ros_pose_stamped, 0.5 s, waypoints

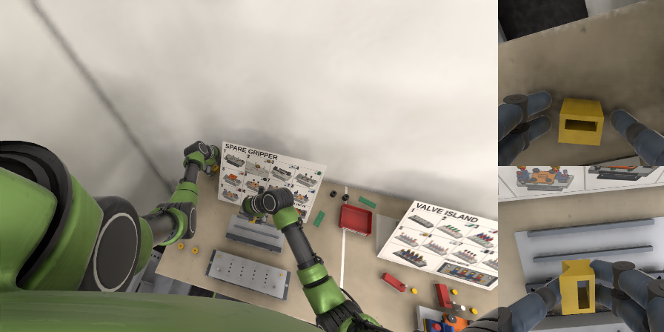R 361 76 133, 0 0 -100, 0 -100 0, 12, tips 0 -15 144, 12 15 146, -12 14 146. L 586 341 23, -1 0 -100, 94 -34 -1, 50, tips 0 34 146, 12 -34 147, -12 -33 147. Base. Head 16 59. Camera 99 20 974, 49 14 -86, 28 -96 0
right_pose: {position: {x: 0.3608, y: 0.0762, z: 0.1328}, orientation: {x: 1.000, y: 0.001, z: -0.002, w: 0.002}}
right_gripper: {position: 0.0120}
right_thumb: {thumb_x: 0.0000, thumb_y: -0.0147, thumb_z: 0.1436}
right_index: {index_x: 0.0115, index_y: 0.0152, index_z: 0.1456}
right_middle: {middle_x: -0.0115, middle_y: 0.0137, middle_z: 0.1463}
left_pose: {position: {x: 0.5858, y: 0.3407, z: 0.0230}, orientation: {x: -0.817, y: -0.576, z: 0.001, w: 0.004}}
left_gripper: {position: 0.0499}
left_thumb: {thumb_x: 0.0000, thumb_y: 0.0339, thumb_z: 0.1459}
left_index: {index_x: 0.0115, index_y: -0.0335, index_z: 0.1468}
left_middle: {middle_x: -0.0115, middle_y: -0.0327, middle_z: 0.1470}
base: {forward: 0.0000, left: 0.0000, turn_left: 0.000}
head: {pan: 0.281, tilt: 1.029}

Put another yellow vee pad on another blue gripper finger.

right_pose: {position: {x: 0.3608, y: 0.0761, z: 0.1328}, orientation: {x: 1.000, y: 0.001, z: -0.002, w: 0.001}}
right_gripper: {position: 0.0000}
right_thumb: {thumb_x: 0.0000, thumb_y: 0.0113, thumb_z: 0.1306}
right_index: {index_x: 0.0115, index_y: -0.0086, index_z: 0.1338}
right_middle: {middle_x: -0.0115, middle_y: -0.0116, middle_z: 0.1334}
left_pose: {position: {x: 0.5852, y: 0.3406, z: 0.0212}, orientation: {x: -0.817, y: -0.576, z: 0.000, w: 0.003}}
left_gripper: {position: 0.0383}
left_thumb: {thumb_x: 0.0000, thumb_y: 0.0279, thumb_z: 0.1459}
left_index: {index_x: 0.0115, index_y: -0.0285, index_z: 0.1468}
left_middle: {middle_x: -0.0115, middle_y: -0.0267, middle_z: 0.1470}
base: {forward: 0.0001, left: 0.0001, turn_left: 0.000}
